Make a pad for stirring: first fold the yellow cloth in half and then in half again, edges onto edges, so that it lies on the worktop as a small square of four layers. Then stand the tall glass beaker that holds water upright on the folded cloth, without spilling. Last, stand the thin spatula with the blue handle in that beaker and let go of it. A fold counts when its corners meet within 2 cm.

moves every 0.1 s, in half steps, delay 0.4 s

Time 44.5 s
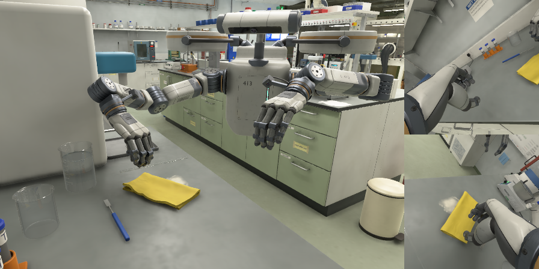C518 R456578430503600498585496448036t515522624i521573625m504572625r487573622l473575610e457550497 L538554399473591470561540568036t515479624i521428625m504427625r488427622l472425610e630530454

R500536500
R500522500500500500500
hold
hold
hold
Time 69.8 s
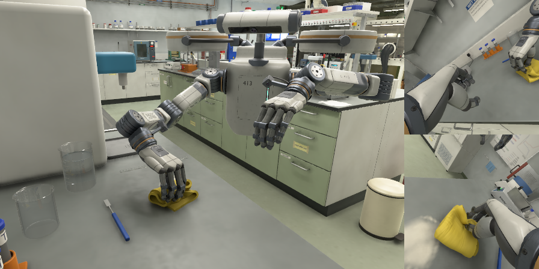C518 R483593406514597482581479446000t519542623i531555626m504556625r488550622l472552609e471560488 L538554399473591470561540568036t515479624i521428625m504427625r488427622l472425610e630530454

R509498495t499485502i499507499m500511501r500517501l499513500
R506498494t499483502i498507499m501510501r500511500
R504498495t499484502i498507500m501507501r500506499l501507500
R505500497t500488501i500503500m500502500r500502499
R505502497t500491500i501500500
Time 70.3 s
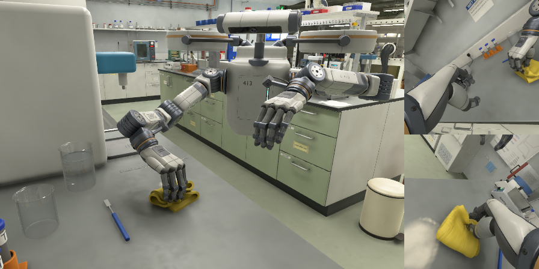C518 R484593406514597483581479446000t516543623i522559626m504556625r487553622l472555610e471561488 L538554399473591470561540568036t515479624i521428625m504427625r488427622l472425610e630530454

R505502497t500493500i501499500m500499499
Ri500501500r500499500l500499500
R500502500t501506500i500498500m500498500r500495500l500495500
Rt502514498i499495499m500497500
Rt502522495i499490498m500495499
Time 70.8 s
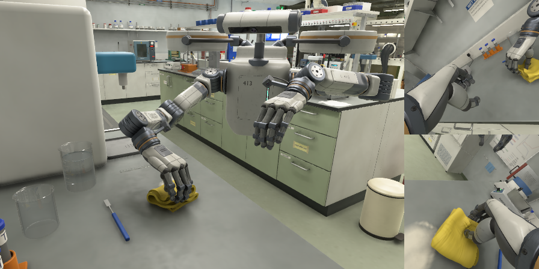C518 R485592405514597482581478446028t515525624i521567625m504568626r487567621l472568609e472560487 L538554399473591470561540568036t515479624i521428625m504427625r488427622l472425610e630530454

Rt502519494i499491497m500495498r500498500
Rt501510497i500494498r500498500l500498500
Rt500500501i500499500m500498500r500497500l500498500
Rt499497502i500500501m500500501l500498500
Rt499495502i500501501r500498500l500498500
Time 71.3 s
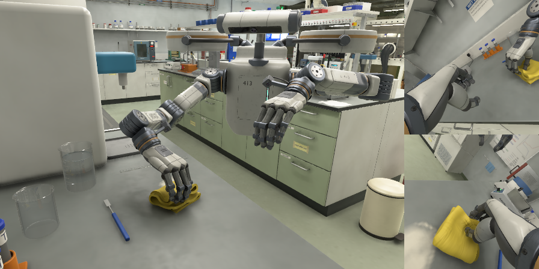C518 R486593405514597482581478446013t516535622i521562624m504564625r487562621l472564609e472560487 L538554399473591470561540568036t515479624i521428625m504427625r488427622l472425610e630530454

Rt499495502r500498500l500498500
Rr500498500l500498500
Rt500496501
Rt500496501
Rt500498501
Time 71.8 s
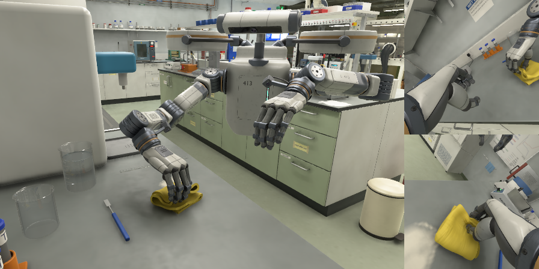C518 R486593405515597482581478446008t516539622i520561625m504562625r487559621l472561609e472560487 L538554399473591470561540568036t515479624i521428625m504427625r488427622l472425610e630530454

R500498500t500505499i500497499m500498500
Rt501512496i500493498m500496499
Rt502515495i500491498m500495499r500499500l500499500
Rt502513495i500493498m500496499
Ri500493498r500498500l500498500
Rt501512496i500492498m500496499
R498498501
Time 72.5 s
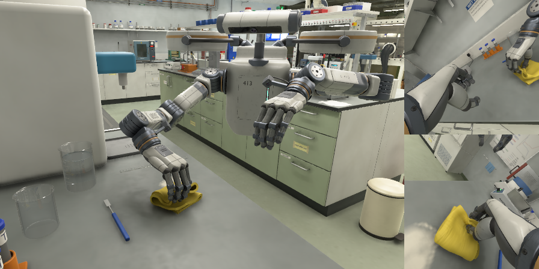C518 R486592405514597482581478446004t515540622i521558624m504559624r487557621l472559609e472560487 L538554399473591470561540568036t515479624i521428625m504427625r488427622l472425610e630530454

R493484504504500503500t501513495i499492497r500499500l500499500
R486470508507500508500t501514495i499491497m500495499r500498500l500498500
R483466510508500510500
R484470509508500507500
R491482505i499490496r500499500l501499500
Rt502515494m501495498r500499500l501499500
hold
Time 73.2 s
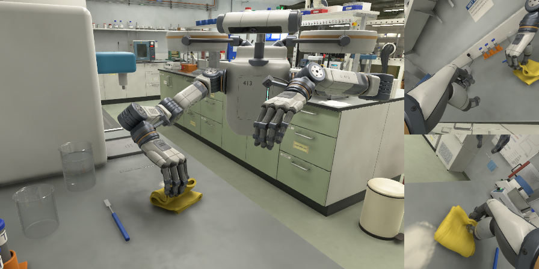C518 R484588406511598485582483445002t515541622i521558625m504557625r487554622l472556609e471558486 L538554399473591470561540568036t515479624i521428625m504427625r488427622l472425610e630530454

R500498500i500490497r500499500
Rm500495498
R495496503
R485488511498504501500l500499500
R476482518498506501500i499489496m500495498
R467480527500508500500e467502527
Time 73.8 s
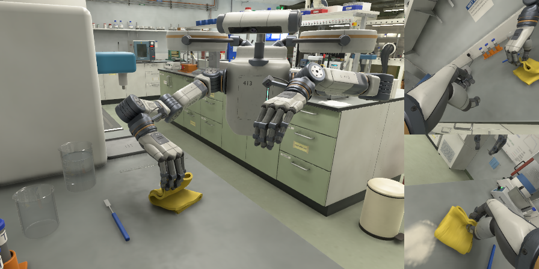C518 R482585407509599488582486445002t515541623i520558625m504557625r487553622l473554609e471555485 L538554399473591470561540568036t515479624i521428625m504427625r488427622l472425610e630530454

R460484531502506499500
R456494532t502516494r500499500
R457504531502500499500
R458512531
R459518530503500498500m500494498
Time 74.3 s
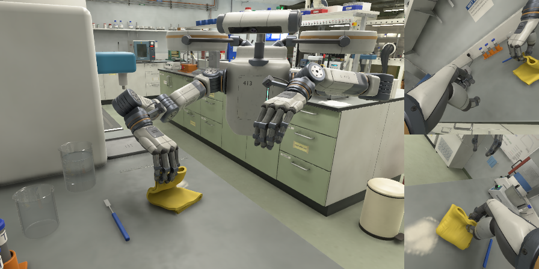C518 R477581411508599487580486442002t515540623i521557625m504557625r487552622l473554609e466555490 L538554399473591470561540568036t515479624i521428625m504427625r488427622l472425610e630530454

R465522524
R471528521503500498500
R474530519l500499500
R477528517502498499500
R481526515502498499500
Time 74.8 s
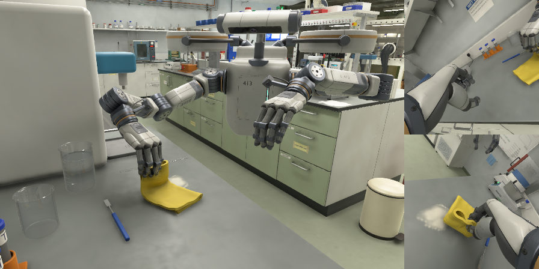C518 R465583419509599489579486441002t515541623i520557625m504557625r487551622l473554609e460556496 L538554399473591470561540568036t515479624i521428625m504427625r488427622l472425610e630530454

R485520511502500499500
hold
hold
R500500500
hold
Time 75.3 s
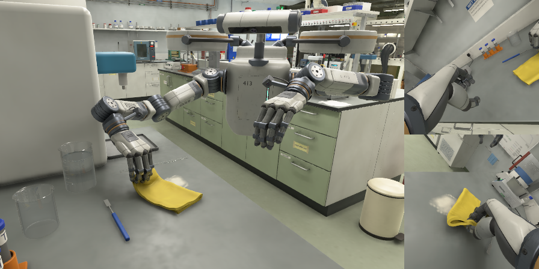C518 R459589424511599490579486441001t515540623i520557625m503556625r487551622l473553609e459558499 L538554399473591470561540568036t515479624i521428625m504427625r488427622l472425610e630530454

Rt502515494i500490496m501495497r500501500l500501500
Rt501504498i500498499m501502499r500508501l499507500
Rt500489501i500509500m500512500r500517501l500513500
Rt500481501i500514500m500515500r500520500l499517500
Rt500479501i500515500m500514500r500514499l500514500
Rt500488500i500509500m500507500l501509500
Rt500496500i500503500m500502500l501506500
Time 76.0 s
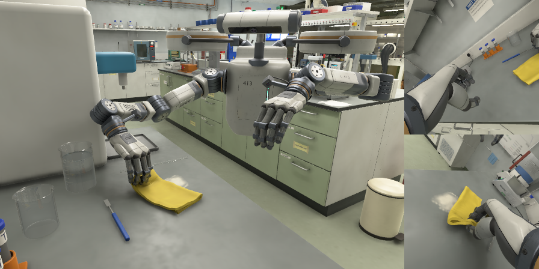C518 R458591425511599491579486441002t515541623i521558625m504557625r487553622l472554609e459558499 L538554399473591470561540568036t515479624i521428625m504427625r488427622l472425610e630530454

hold
Ri500499500
hold
hold
R500480500504500503500
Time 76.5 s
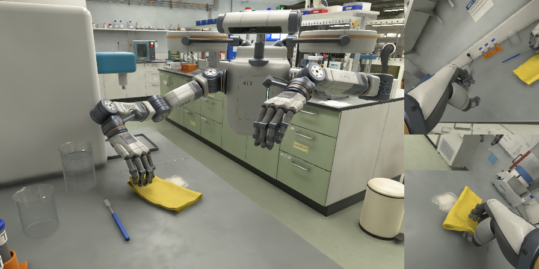C518 R458591425511599491579486441037t515521624i521573625m504573625r487573621l473574610e459558499 L538554399473591470561540568036t515479624i521428625m504427625r488427622l472425610e630530454

R502460499508502507500
R509448495508502510500
R517444490507500508500
R521450488506500506500
R522462490506500506500
R513478495
hold
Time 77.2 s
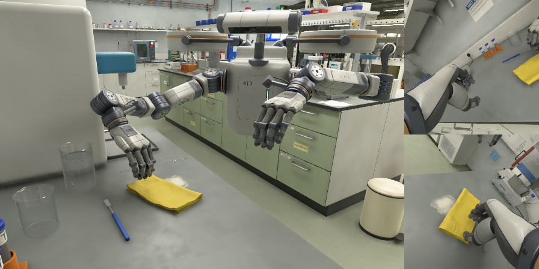C518 R458586425508600495579491440037t515521624i521572625m504573625r487573621l473575610e459554497 L538554399473591470561540568036t515479624i521428625m504427625r488427622l472425610e630530454

hold
hold
hold
R516506491
R533512481
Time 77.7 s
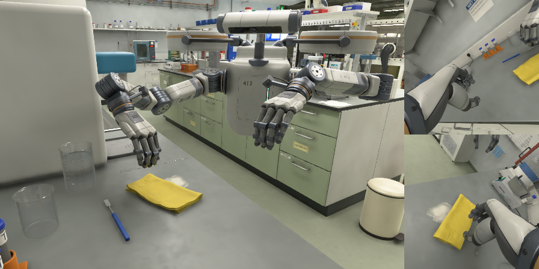C518 R462575423503600499579497439037t515521624i521572625m504573625r487573621l473575610e460550494 L538554399473591470561540568036t515479624i521428625m504427625r488427622l472425610e630530454

R550518470
R562520463498500501500
R572524460
R570526461
R561530466499500498500
R544532473
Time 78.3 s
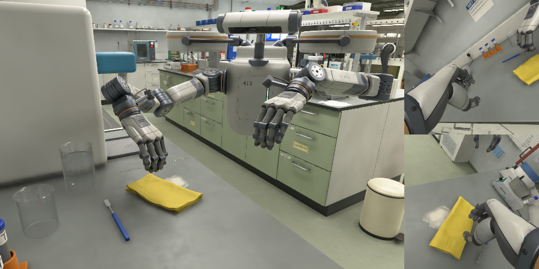C518 R469578419503600499580497439037t515521624i521572625m504573625r487573621l473575610e463552491 L538554399473591470561540568036t515479624i521428625m504427625r488427622l472425610e630530454

R530534481
R520534487
R512534493e503510501
R507530496
R501518497
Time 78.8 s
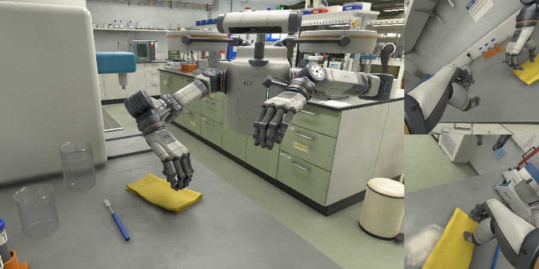C518 R485586409503600498580497440037t515521624i521572625m504573625r487573621l473575610e471555485 L538554399473591470561540568036t515479624i521428625m504427625r488427622l472425610e630530454

hold
R500500500
hold
hold
R498504501
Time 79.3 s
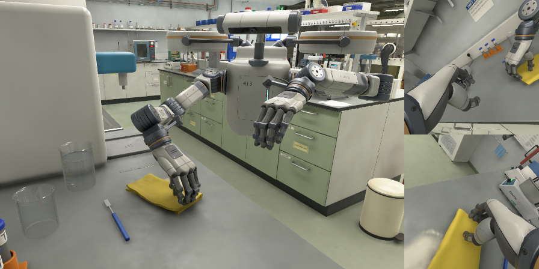C518 R489594407503600498580497440037t515521624i521572625m504573625r487573621l473575610e473558485 L538554399473591470561540568036t515479624i521428625m504427625r488427622l472425610e630530454

R498508501
R498510501
R501510502500498500500
R501512502
R500516500500500500500
R500500500
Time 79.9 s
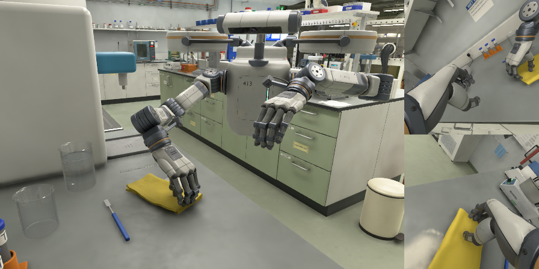C518 R489594407503600498580496440037t515521624i521572625m504573625r487573621l473575610e473558485 L538554399473591470561540568036t515479624i521428625m504427625r488427622l472425610e630530454

hold
Rt500500501
hold
hold
hold
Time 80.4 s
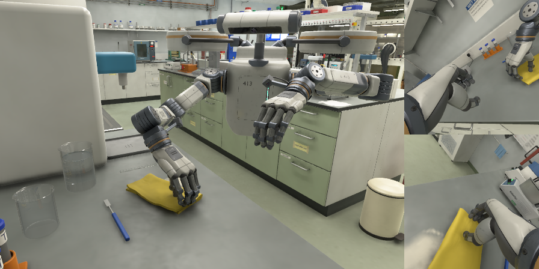C518 R489595407503600497580496440036t515521624i521572625m504572625r487573621l473575610e473558485 L538554399473591470561540568036t515479624i521428625m504427625r488427622l472425610e630530454

R500504500501500502500t500506500i500496500m500496500r500495500l500496500
R500504500505500504500
R500504500t500506499i500496500m500496500
R500504500503500501500t500506499i500496500m500496500r500495500l500496500
Ri500496500m500496500l500495500
Ri500496500m500496500r500495500
Rt500503500i500495500m500496500r500495500l500494500
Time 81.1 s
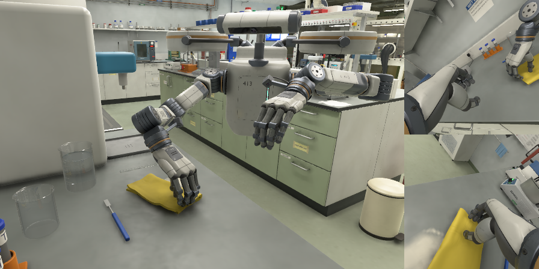C518 R489595407502600498580497440032t515523625i521570625m504571625r487570621l473573610e473558484 L538554399473591470561540568036t515479624i521428625m504427625r488427622l472425610e630530454

Rt500503500i500495500m500496500r500495500l500494500
R502504499t500503500i500495500m500496500r500495500l500494500
R502506499t500504500i500495500m500496500r500495500l500494500
Rt500504500i500494500m500496500r500495500l500494500
Rt500505500i500494500m500496501r500495500l500494500
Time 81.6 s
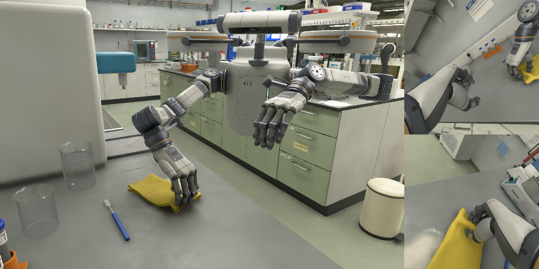C518 R488595408501600500580499440019t515530624i521564625m504564625r487563621l472566610e474557484 L538554399473591470561540568036t515479624i521428625m504427625r488427622l472425610e630530454

Rt500506499i500493499m500495500r500495500l500494500
Rt500502500i500492499m500495500r500495500l500494499
Ri500492499m500494500r500495500l500494499
Ri500492499m500494500r500495500
Rt501501499i500492498m500494499
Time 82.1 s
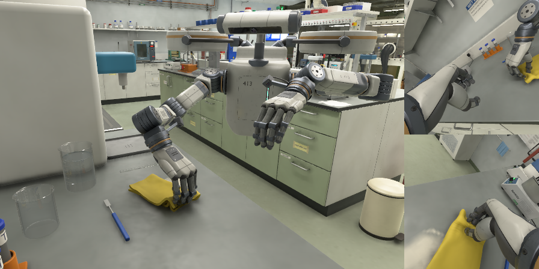C518 R489595407501600500580499440013t515531625i521559626m504559625r487555622l472556610e474557484 L538554399473591470561541568036t515479624i521428625m504427625r488427622l472425610e630530454

Rm500493499
Rt501513497i499493498m500497498
Rt503527492i498488495m501495497
Rt504538485i498482492m501493495
Rt505539483i498480491m501491495
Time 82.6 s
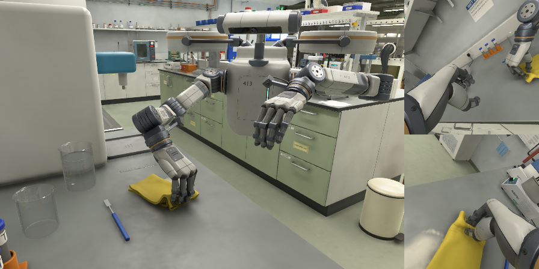C518 R489595407501600499580499440008t514530625i521552626m504552626r487548622l472549609e474557484 L538554399473591470561540568036t515479624i521428625m504427625r488427622l472425610e630530454

Ri499479490m501490494
Ri498479490m501489494
hold
Rt505537483
hold
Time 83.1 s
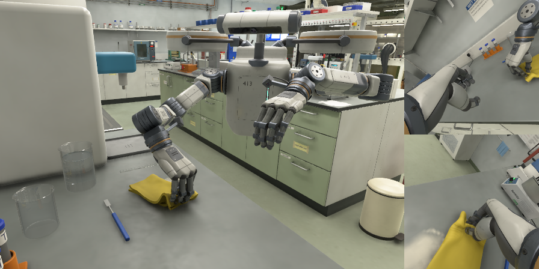C518 R489595407501600500580499440004t514533625i521551626m504552626r487548622l472549609e474557484 L538554399473591470561540568036t515479624i521428625m504427625r488427622l472425610e630530454

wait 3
R510500497500498500500
R522494495500494500500
R534494490500492500500
R542494486500492500500
R552494482500490500500m500488494
R556496480500490500500
R552498482500490500500
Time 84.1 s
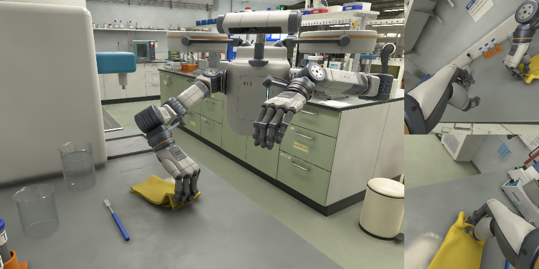C518 R492594406501600500581499442003t515534625i522551626m505552626r487548622l472549609e475557483 L538554399473591470561540568036t515479624i521428625m504427625r488427622l472425610e630530454

R547498485499490498500
R537498488499492498500
R526498490
R513500495500498500500
hold
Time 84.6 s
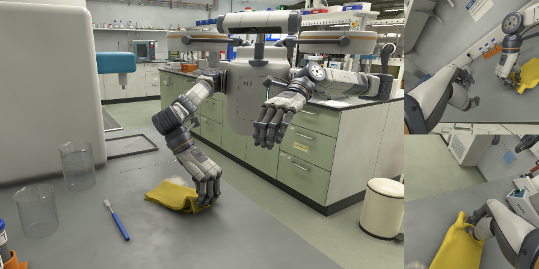C518 R504593402501600500586499449003t515534625i522551626m505553626r487548622l472549609e484553477 L538554399473591470561540568036t515479624i521428625m504427625r488427622l472425610e630530454

hold
hold
R493484504499500498500
R484466509495500496500
R477458513494500494500
R472460516496500493500
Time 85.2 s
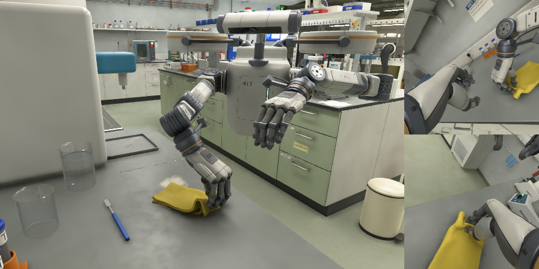C518 R510593400501600500588499452003t515534625i522551626m505552626r487548622l472549609e489551474 L538554399473591470561540568036t515479624i521428625m504427625r488427622l472425610e630530454

R466464517495500491500
R461472520497500490500
R455484523497500490500
R455496525495498491500
R455508525495500491500
